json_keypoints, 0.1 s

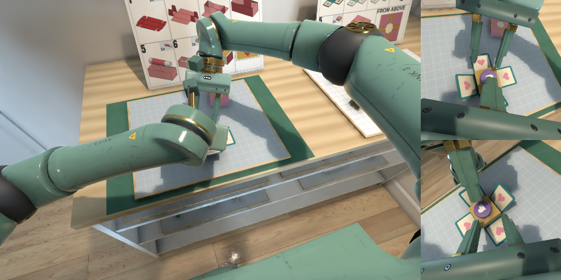R 498 -116 56, -55 30 -78, 47 88 1, 40. L 442 -104 74, 56 -31 -77, -48 -88 1, 0. Base. Camera 155 -22 464, 55 -18 -82, -31 -95 0
{"right": {"points": [564.6, -152.0, 149.5, 484.2, -142.9, 55.9, 512.2, -89.8, 56.2]}, "left": {"points": [375.1, -66.8, 166.4, 437.0, -112.6, 73.9, 446.6, -95.1, 73.8]}, "base": [0.0, 0.0, 0.000]}

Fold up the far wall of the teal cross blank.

{"right": {"points": [557.3, -128.5, 157.0, 498.2, -156.9, 46.6, 526.3, -70.3, 46.9]}, "left": {"points": [374.4, -42.5, 140.8, 443.9, -111.6, 70.8, 456.4, -96.0, 70.7]}}
